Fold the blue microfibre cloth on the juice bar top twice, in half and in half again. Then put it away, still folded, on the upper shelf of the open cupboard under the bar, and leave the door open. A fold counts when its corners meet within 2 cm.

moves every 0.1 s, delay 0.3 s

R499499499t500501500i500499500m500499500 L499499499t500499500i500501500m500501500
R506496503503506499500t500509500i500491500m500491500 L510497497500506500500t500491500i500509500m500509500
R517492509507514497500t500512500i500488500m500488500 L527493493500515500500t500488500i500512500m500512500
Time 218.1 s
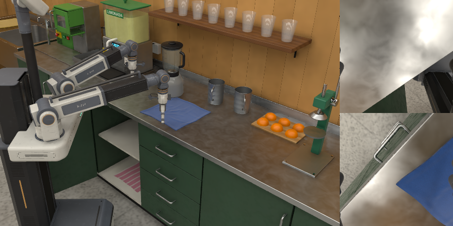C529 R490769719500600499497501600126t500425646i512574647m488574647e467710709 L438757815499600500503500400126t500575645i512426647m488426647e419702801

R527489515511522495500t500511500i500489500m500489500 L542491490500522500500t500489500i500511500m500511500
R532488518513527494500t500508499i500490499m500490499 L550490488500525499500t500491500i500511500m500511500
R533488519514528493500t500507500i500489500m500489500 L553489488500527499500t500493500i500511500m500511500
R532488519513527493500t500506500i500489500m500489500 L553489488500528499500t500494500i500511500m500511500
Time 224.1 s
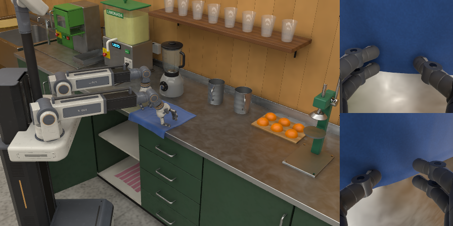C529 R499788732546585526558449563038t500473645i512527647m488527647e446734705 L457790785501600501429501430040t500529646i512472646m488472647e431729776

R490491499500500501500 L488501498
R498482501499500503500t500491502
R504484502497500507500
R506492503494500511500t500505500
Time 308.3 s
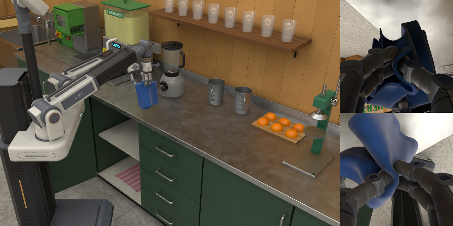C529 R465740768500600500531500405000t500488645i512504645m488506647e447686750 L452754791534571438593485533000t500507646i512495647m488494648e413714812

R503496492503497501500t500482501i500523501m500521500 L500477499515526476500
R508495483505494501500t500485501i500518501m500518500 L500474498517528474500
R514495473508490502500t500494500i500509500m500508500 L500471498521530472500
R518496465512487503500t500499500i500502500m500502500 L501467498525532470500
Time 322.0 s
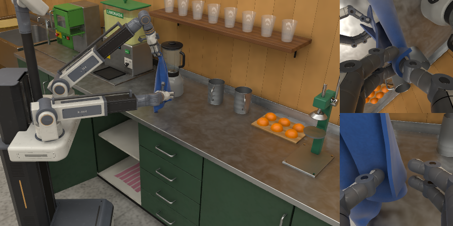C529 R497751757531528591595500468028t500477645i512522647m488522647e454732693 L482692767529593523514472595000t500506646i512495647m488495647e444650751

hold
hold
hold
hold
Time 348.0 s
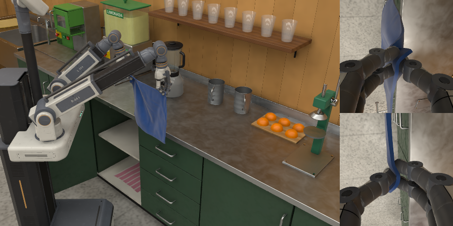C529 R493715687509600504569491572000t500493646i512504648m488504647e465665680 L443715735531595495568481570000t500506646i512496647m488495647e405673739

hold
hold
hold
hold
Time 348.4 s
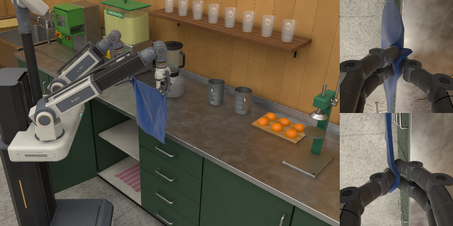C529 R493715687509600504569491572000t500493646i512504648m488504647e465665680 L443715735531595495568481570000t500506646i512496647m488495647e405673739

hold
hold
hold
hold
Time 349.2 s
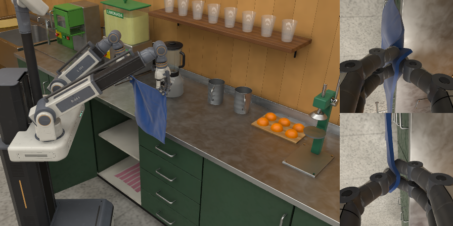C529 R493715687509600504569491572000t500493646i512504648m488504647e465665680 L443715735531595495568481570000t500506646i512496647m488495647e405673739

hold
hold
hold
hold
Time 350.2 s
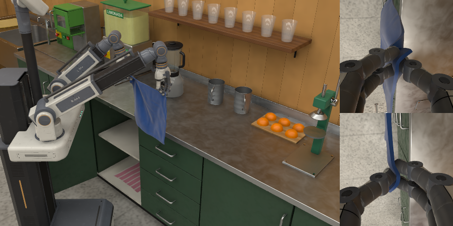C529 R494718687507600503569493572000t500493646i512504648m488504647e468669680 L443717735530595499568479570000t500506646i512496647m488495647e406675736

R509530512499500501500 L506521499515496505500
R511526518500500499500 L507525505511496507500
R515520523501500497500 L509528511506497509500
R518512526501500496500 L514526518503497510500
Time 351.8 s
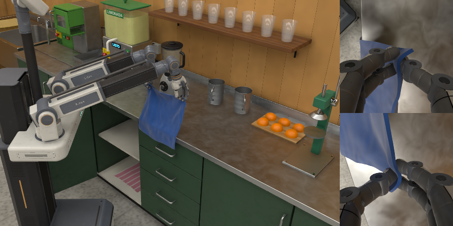C529 R522742724531593520565464567000t500493646i512504648m488504647e479691703 L469741768491596527569486571000t500506646i512496647m488495647e453691751

R519500522509502488500 L523499526498500502500
R517504520508501489500 L522500525498500503500
R514511516506501491500 L521505524498500503500
R509519511503501494500 L516516517499500503500
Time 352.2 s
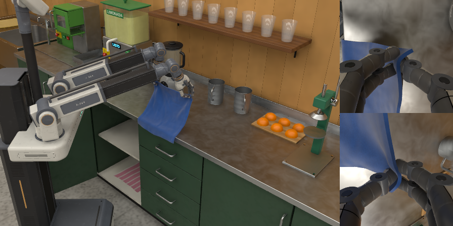C529 R531742735546583531559445560000t500493646i512504648m488504647e479697707 L479742780487596525569491572000t500506646i512496647m488495647e465690762

R505527507500502496500 L510527511500500502500
R504530505 L506532507500500502500
R504529505500502498500 L504532505500500503500
R504523504 L504526504
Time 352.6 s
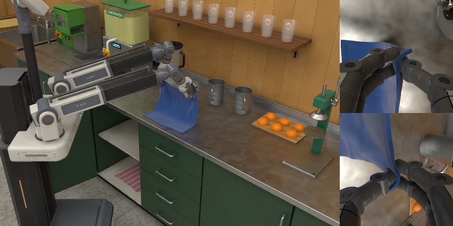C529 R536747741555576536553436555000t500493646i512504648m488504647e480704709 L487745788482596522569496572000t500506646i512496647m488495647e474693770

R502517503499501499500 L503519503499500501500
R500509501 L501509502
R499501500500500499500
R499498499
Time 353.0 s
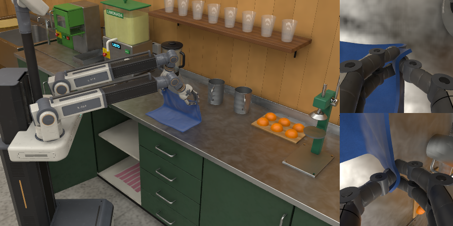C529 R539760743558574534553435554000t500493646i512504648m488504647e480717713 L490760791479595522569499572000t500506646i512496647m488495647e479706773

hold
L499499499
hold
hold
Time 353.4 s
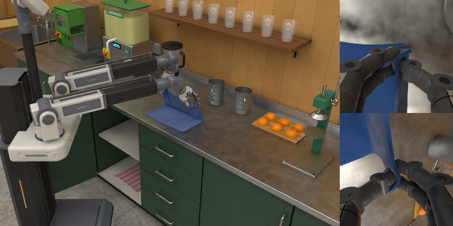C529 R539762744558574533552434554000t500493646i512504648m488504647e480718713 L490761791478595521569500572000t500506646i512496647m488495647e479707773

hold
hold
R494500493498499504500 L492501492501500501500
R488502486496498507500 L485504483
R483504480494498510500 L480507478
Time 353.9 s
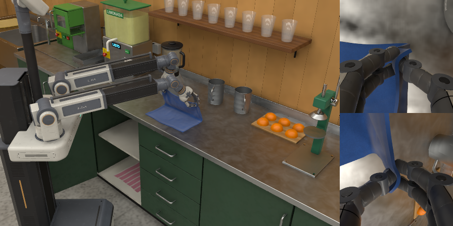C529 R539762744558574533552434554000t500493646i512504648m488504647e480718713 L490762791478595521569500572000t500506646i512496647m488495647e479707773

R480507478493497512500 L479509477
R479511478493498513500 L480511479
R480514479493498513500 L481513480
R482515481493498512500 L483515482
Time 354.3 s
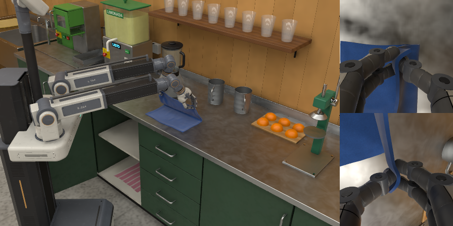C529 R533765736547584529559446561000t500493646i512504648m488504647e480715709 L483765783478595522570499572000t500506646i512496647m488495647e472710766

R485514484493499510500 L484515484
R488512488494499507500 L487512487
R491508491496499505500 L490508490
R494503495498500503500 L494503494
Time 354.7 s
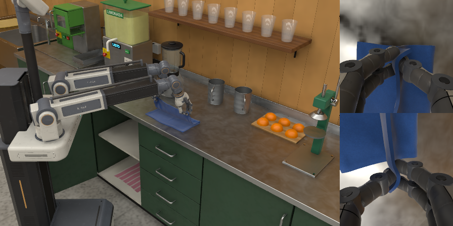C529 R525772728531593521565463567000t500493646i512504648m488504647e482716706 L476772776478595522570499572000t500506646i512496647m488495647e465716759

L497500498
R499498500
hold
hold
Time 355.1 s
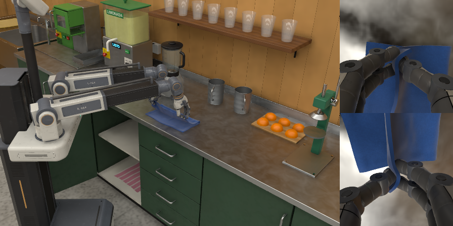C529 R522774726527595517566469568000t500493646i512504648m488504647e482717706 L473774773478595522570500572000t500506646i512496647m488495647e462718757

R499498499
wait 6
R498507498499500501500 L496506497499499499500
R497515496498500502500 L493514494497499498500
R497520495497500503500 L492518493497500497500
R497520495497500503500 L492518493497500497500
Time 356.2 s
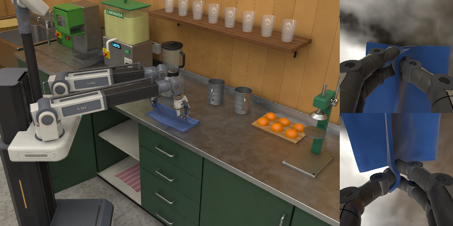C529 R522775725526595517566470568000t500493646i512504648m488504647e482718706 L473775773478595522569500572000t500506646i512496647m488495647e462719757

R497516495 L493515494497500498500
R497512496499500501500 L494512496498500498500
R497510497 L496510497
R497509498 L497508497
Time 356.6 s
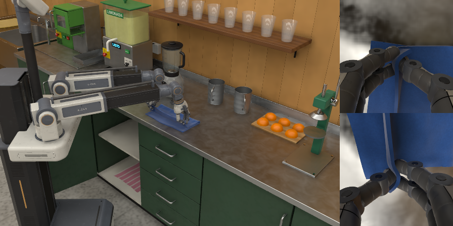C529 R522784723523596513567475569000t500493646i512504648m488504647e484725706 L470783770481597517569501572000t500506646i512496647m488495647e457725757

R498508498 L498507498
R498506498 L497507498
R498503499500500501500 L498504499
hold
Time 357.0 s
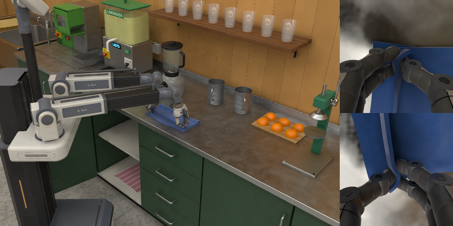C529 R521789723522597513567475570000t500493646i512504648m488504647e483728706 L469787769482597517569500572000t500506646i512496647m488495647e455728756

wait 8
R499501500 L499500500
R498502500 L498501499
R494501498498499502500 L493501498
R488501497497499505500 L487500497
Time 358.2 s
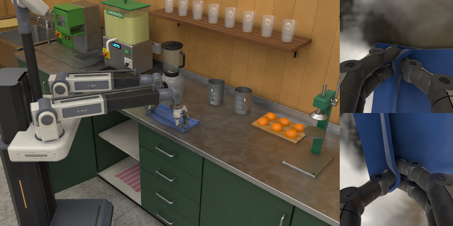C529 R521789722521597513568476570000t500493646i512504648m488504647e483729705 L469789769483597517569500572000t500506646i512496647m488495647e455729756

R484500497496500507500 L483500496
R481499496496500508500 L481500495
R481500495495499508500 L481500494
R481500495495499508500 L482500495
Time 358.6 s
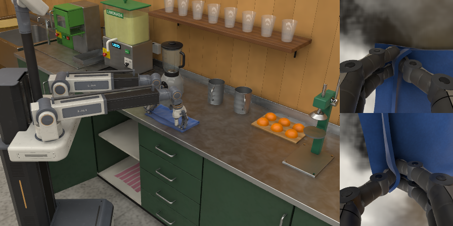C529 R518790722518598511568479571000t500493646i512504648m488504647e483729706 L467789768483597517569500572000t500506646i512496647m488495647e453729755

R484500496496499507500 L484500496
R489499498497500505500 L486499496
R494496500499500503500 L492496498
R498493501 L497493500
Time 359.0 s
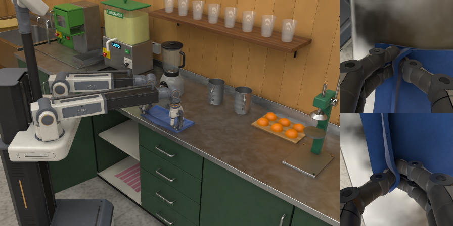C529 R510790719506600504569493572000t500493646i512504648m488504647e482728708 L459789766483597517569500572000t500506646i512496647m488495647e444729753

L500494500
R500496500
hold
R499498500
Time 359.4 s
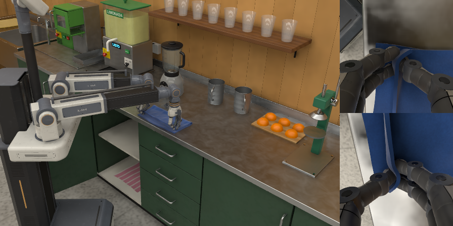C529 R508789719503600503569496572000t500493646i512504648m488504647e482727708 L456788766483597517569500572000t500506646i512496647m488495647e442728753

Rt500523487i500480490m500482491 Lt500477487i500518491m500518491
R499498500t500510494i500494496m500495497 L499498500t500491493i500504496m500505496
Rt500482500i500521500m500521501 Lt500519500i500479501m500481501
R499497499t500465500i500536500m500537500 L499498500t500537500i500462500m500465501
Rt500464501i500536500m500536500 L499498500t500538501i500463501m500465501
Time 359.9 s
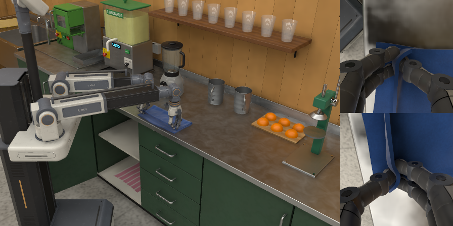C529 R508788719503600503569496572000t500493646i512504648m488504647e483726708 L456787766482597517569500572000t500506646i512496647m488495647e442728753

R499497500t500472499i500524499m500523499 L499497500t500528500i500476500
R499495500t500487499i500515499m500514499 L499495500t500512499i500487499m500486499
R500486501500500499500t500495499i500508499 L500487501m500493499
R502477503500500498500 L502479502
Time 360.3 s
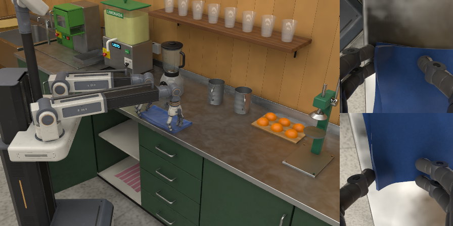C529 R508788719503600503569496572057t500462646i512535648m488536648e483726708 L456787766482597517569500572058t500540647i512463648m488465648e442728753

R505473507502500496500 L506473506
R508473510504500494500 L509472510
R508478509505500494500 L509477511
R506484507504500495500 L507483509
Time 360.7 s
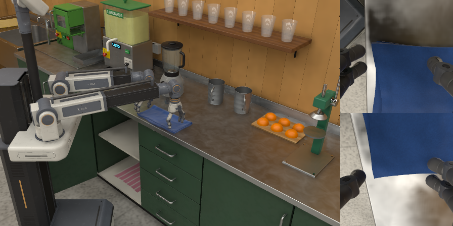C529 R510780721506600504569493572074t500454645i512545647m488545647e482719709 L458779767483597517569500572074t500547646i512455647m488455647e444722754

R503491503503500497500 L503490504
R501496501 L501496501
hold
hold
